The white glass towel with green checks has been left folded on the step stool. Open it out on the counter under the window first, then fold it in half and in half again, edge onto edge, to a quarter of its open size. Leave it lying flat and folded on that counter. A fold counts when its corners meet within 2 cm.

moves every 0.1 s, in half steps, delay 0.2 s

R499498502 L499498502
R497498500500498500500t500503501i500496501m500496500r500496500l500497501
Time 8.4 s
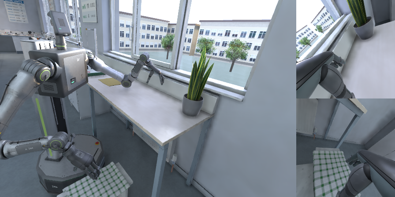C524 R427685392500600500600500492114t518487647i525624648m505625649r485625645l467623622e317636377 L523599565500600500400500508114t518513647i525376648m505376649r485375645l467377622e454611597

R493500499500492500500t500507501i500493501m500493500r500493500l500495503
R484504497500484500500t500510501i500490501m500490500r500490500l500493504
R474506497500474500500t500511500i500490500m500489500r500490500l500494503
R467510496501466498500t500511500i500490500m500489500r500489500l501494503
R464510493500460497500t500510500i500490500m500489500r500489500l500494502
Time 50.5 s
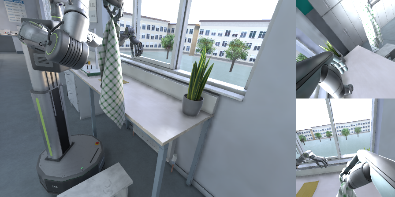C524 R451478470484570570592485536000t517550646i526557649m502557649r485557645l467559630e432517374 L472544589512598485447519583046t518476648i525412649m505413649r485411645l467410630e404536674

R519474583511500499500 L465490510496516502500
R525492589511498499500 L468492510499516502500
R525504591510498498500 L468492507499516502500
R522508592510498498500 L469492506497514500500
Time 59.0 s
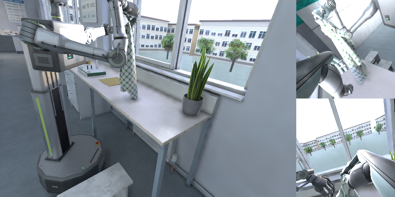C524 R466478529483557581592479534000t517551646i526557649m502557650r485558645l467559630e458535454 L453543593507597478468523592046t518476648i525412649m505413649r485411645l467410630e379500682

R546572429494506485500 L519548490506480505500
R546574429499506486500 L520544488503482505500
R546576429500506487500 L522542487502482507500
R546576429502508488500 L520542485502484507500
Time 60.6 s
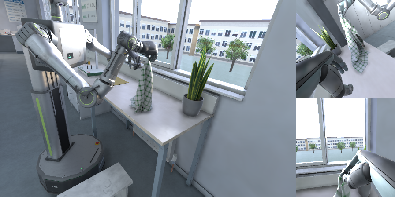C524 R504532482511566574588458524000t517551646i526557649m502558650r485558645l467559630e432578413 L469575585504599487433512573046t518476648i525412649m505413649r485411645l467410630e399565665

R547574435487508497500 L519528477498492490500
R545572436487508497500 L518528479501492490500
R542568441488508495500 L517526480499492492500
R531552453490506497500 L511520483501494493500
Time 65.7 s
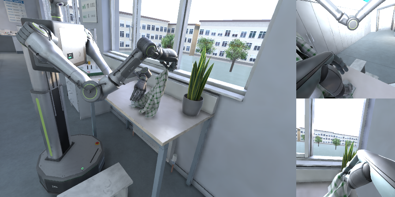C524 R533540467520576562587458524000t516551646i526557649m502557650r485558645l467559630e439568412 L478614501460589479491519598040t517473648i525415649m505415649r485415645l467412630e426599562

hold
R497498503
R496498505 L499498504
hold
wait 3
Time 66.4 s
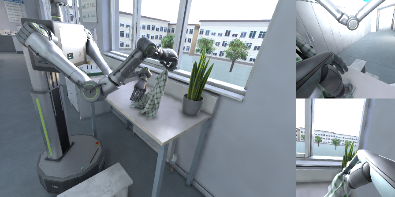C524 R533540467520576562587458524000t516551646i526557649m502557650r485558645l467559630e439568412 L478614501460589479491519598040t517473648i525415649m505415649r485415645l467412630e426599562

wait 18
L505508507
L514520512
L521532515
L521538515
L515540510
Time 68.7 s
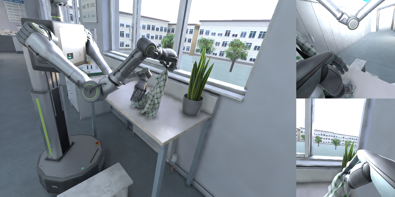C524 R532540467520576562587458524000t516551646i526557649m502558650r485558645l467559630e439568412 L479615502460589479491519598040t517473648i525415649m505415649r485415645l467412630e426599563

L505540507
L499534502
L496528502
hold
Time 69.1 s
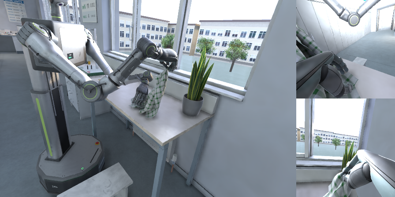C524 R533540467520576562587458524000t516551646i526557649m502558650r485558645l467559630e439568412 L482622504460589479491519598040t517473648i525415649m505415649r485415645l467412630e428599564

L499506502
hold
hold
hold
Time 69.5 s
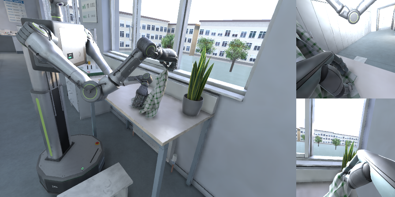C524 R532540467520576562587458524000t516551646i526557649m502558650r485558645l467559630e439568412 L482626504460589479491519598040t517473648i525415649m505415649r485415645l467412630e427599564

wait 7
Lt500497500i500503500m500503500r500503500l500502500
Lt500495500i500505500m500505500r500505500l500504500
Lt500495500r500505500
Lt500495500i500505500m500505500r500505500l500505500
Lt500496500i500505500m500505500r500505500l500505500
Lt500496500i500505500m500505500r500505500l500506500
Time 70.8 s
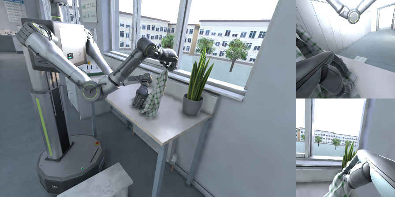C524 R532540467520576562587458524000t516551646i526557649m502558650r485558645l467559630e439568412 L482626504460589479491519598032t518469648i525420649m505420649r485419645l467415630e427599564

Lt500496500i500505500m500505500r500505500l500506500
Lt500496500i500505500m500505500r500505500l501506500
Lt500496500i500505500m500505500r500505500l501506500
Lt500496500i500505500m500505500r500506500l500506500
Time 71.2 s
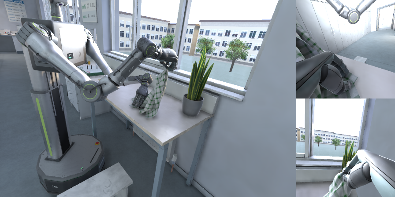C524 R532540467520576562587458524000t516551646i526557649m502558650r485558645l467559630e439568412 L482626504460589479491519598021t518464648i525425649m505425649r485424645l467422630e427599564

Lt500496500i500505500m500505500r500506500l500506500
Lt500495500i500505500m500505500r500506500l500506500
Lt500495500i500505500m500505500r500506500l500506500
Lt500495500i500506500m500505500r500506499l500506499
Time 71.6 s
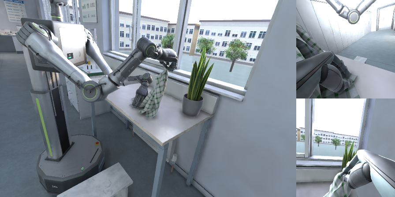C524 R532540467520576562587458524000t516551646i526557649m502558650r485558645l467559630e439568412 L482626504460589479491519598010t518460648i525431649m505432649r485430645l467429630e427599564

Lt499495500i500506500m500506500r500506499l500506499
Lt499495500i500506500m500506500r500506499l500505500
Lt499495500i500505499m500506500r500505500
Lt500493499m500505499r500504500
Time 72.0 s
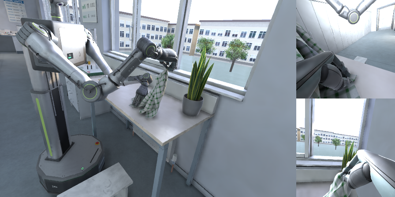C524 R532540467520576562587458524000t516551646i526557649m502558650r485558645l467559630e439568412 L482626504460589479491519598000t518454648i525438650m505437650r485436645l467437630e427599564

Lt500491499i500503499r500503500
Lt501482494i499509497m500506497
Lt503467486i498517493m501511494
Lt506455476i497524488m502515492
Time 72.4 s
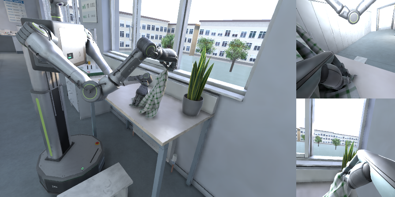C524 R532540467520576562587458524000t516551646i526557649m502558650r485558645l467559630e439568412 L482626504461589479491519598000t518453650i525440649m505440651r485441644l467440630e427599564

Lt505458477
hold
hold
hold
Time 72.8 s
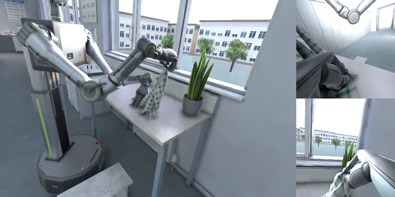C524 R532540467520576562587458524000t516551646i526557649m502558650r485558645l467559630e439568412 L482626504461589479491519598000t519449648i526440650m507439651r486442644l467440630e427599564

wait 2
L497496503
L497486503
L497472503
L496456502502500501500
L496444505500498500500
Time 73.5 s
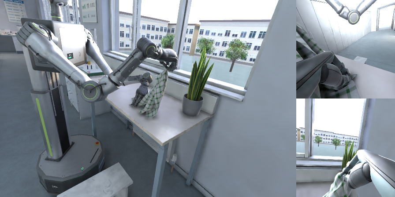C524 R533540467520576562587458524000t516551646i526557649m502558650r485558645l467559630e439568412 L482625504460589479491519598000t519449648i526440650m507439651r485442644l467440630e427599564

L497438510
L496434523494494498500
L495432537491490495500
L492430553485486493500
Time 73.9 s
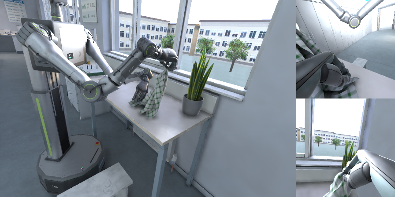C524 R532540467520576562587458524000t516551646i526557649m502558650r485558645l467559630e439568412 L482615505461590479490519598000t519449648i526440650m507439651r485442644l467440630e428598565

L491428563482482490500
L492426569481482489500
L491428570483482489500
L490426568486484488500
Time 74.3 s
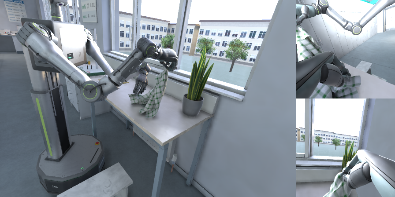C524 R532540467520576562587458524000t516551646i526557649m502558650r485558645l467559630e439568412 L482603513468589468482528595000t519449648i526440650m507439651r485442644l467440630e427600575

R499498502 L489428566489486488500
L490426565494488485500
L490428565498492483500
L488428561501492483500
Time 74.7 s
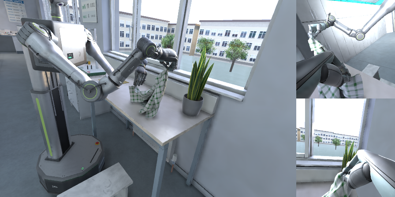C524 R533540467520576562587458524000t516551646i526557649m502558650r485558645l467559630e439568412 L481590525479589459476536590000t519449648i526440650m507439651r485442644l467440630e425601591

L489434556503494484500
L490448544505494488500
L493464530
L496480515501498496500
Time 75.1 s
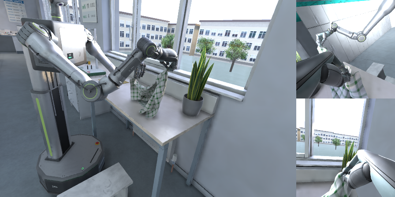C524 R533540467520576562587458524000t516551646i526557649m502558650r485558645l467559630e439568412 L480578535491591459476538589000t519449648i526440650m507439651r485442644l467440630e426596606

hold
hold
hold
hold
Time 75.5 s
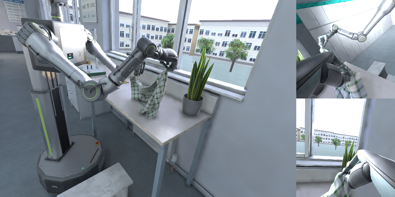C524 R533540467520576562587458524000t516551646i526557649m502558650r485558645l467559630e439568412 L480575538494591460475538589000t519449648i526440650m507439651r485442644l467440630e427593611

hold
hold
hold
hold
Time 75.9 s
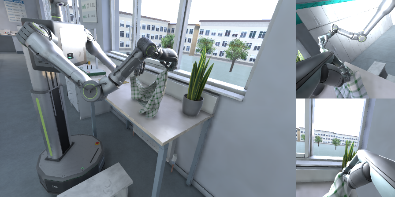C524 R533540467520576562587458524000t516551646i526557649m502558650r485558645l467559630e439568412 L480575538494591460475538589000t519449648i526440650m507439651r485442644l467440630e426593612

hold
hold
hold
hold
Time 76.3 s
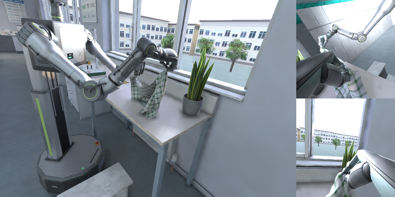C524 R533540467520576562587458524000t516551646i526557649m502558650r485558645l467559630e439568412 L480575538494591460475538589000t519449648i526440650m507439651r485442644l467440630e426593612

hold
hold
hold
hold
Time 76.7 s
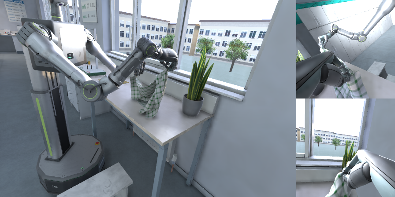C524 R533540467520576562587458524000t516551646i526557649m502558650r485558645l467559630e439568412 L480575538494591460475538589000t519449648i526440650m507439651r485442644l467440630e426593611

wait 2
R498492506497496497500 L499488507503502497500
R498484514495494493500 L500476518505502494500
R501470530490486487500 L502454535510504488500
R504462542487482481500 L503436552516504484500
R506452552482476477500 L503420565519506480500
R505448556482474475500 L504412571522506477500
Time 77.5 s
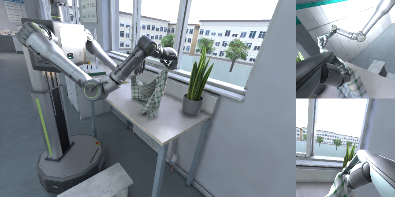C524 R533538469520577560585455528000t516551646i526557649m502558650r485558645l467559630e440566413 L480571541496593462478536591000t519449648i526440650m507439651r485442644l467440630e429590615

R507444558482474475500 L505410572522506474500
R507446558481474473500 L505410572522506474500
R508446562481476473500 L507412573521508475500
R511450564479478472500 L507412576519508477500
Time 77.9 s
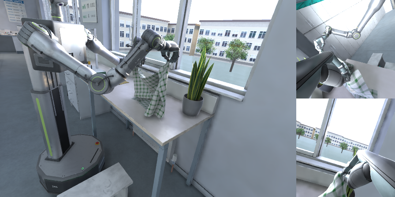C524 R535530479523580555572448546000t516551646i526557649m502558650r485558645l467559630e446559420 L482557553508596474485527595000t519449648i526440650m507439651r485442644l467440630e435575628

R518454572477480471500 L508414577518508479500
R522460576476482470500 L510416579517510480500
R526462581477484468500 L510418579514510480500
R527464583477486468500 L510418579514512480500
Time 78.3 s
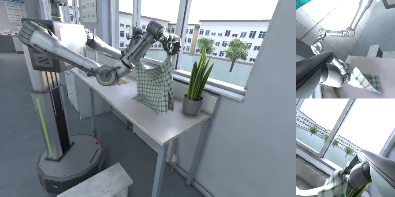C524 R538522490529582548555444562000t516551646i526557649m502557650r485558645l467559630e452551429 L484542567522597485493517598000t519449648i526440650m507439651r485442644l467440630e438556642

R527464583477486468500 L509420580514512480500
R526466581476486467500 L509420580514512480500
R528468578479486466500 L510426579514510477500
R530472577480486465500 L512434576514510477500
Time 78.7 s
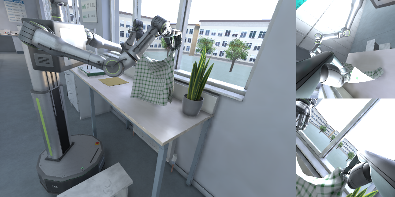C524 R543515505540582540538445575000t516551646i526557649m502557650r485558645l467559630e456542442 L487528582532594491501509600000t519449648i526440650m507439651r485442644l467440630e435539653

R533482572484484466500 L512448573513510475500
R535490571488482464500 L515462570515510473500
R539498566492480462500 L516474568514510470500
R537500565494480461500 L516480565514510470500
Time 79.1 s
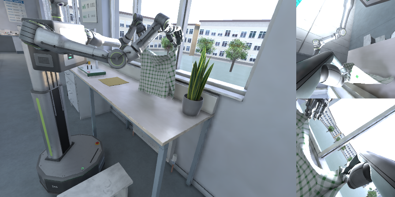C524 R550511519553577534519449584000t516551646i526557649m502557650r485558645l467559630e458534453 L490516597545589496509500600000t519449648i526439650m507439651r485442644l467440630e429526661

R537500559494480464500 L514484564514510470500
R533500554496482468500 L512486560513510472500
R526500540496486473500 L508488546511508478500
R517500527498490480500 L506490531507504485500
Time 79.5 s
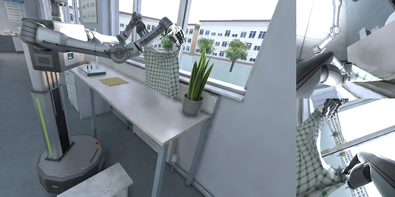C524 R558511532565566538497452588000t517551646i526557649m502557650r485558645l467559630e459527461 L494512609560580500514490598000t519448648i526439650m507439651r485442644l467440630e420520668

R508500512 L501494514504502493500
hold
hold
hold
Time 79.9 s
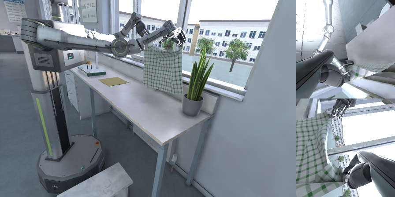C524 R562510539570558542485455588000t517551646i526557649m502557650r485558645l467559630e459520465 L496510616568574501516483597000t519448648i526439650m507439651r485442644l467440630e413517672

hold
hold
hold
R491496495
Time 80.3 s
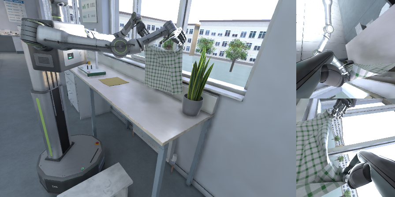C524 R563511539570558542484455588000t517551646i526557649m502557650r485558645l467559630e459520465 L496510616568573501517483597000t519448648i526439650m507439651r485442644l467440630e413517672

L497496495
hold
L495496496
R493498496
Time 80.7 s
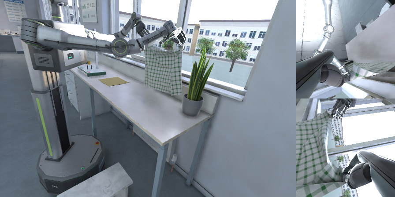C524 R562510538570558542485455588000t517551646i526557649m502557650r485558645l467559630e459521465 L496510616568573501517483597000t519448648i526439650m507439651r485442644l467440630e413517672

hold
hold
hold
hold
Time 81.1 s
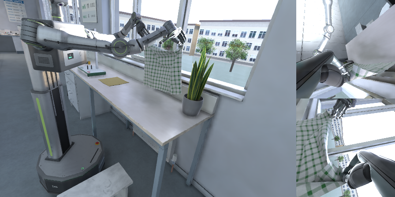C524 R562510538570558542485455588000t517551646i526557649m502557650r485558645l467559630e459521465 L496510616568573501517483597000t519448648i526439650m507439651r485442644l467440630e413517672

hold
hold
hold
hold
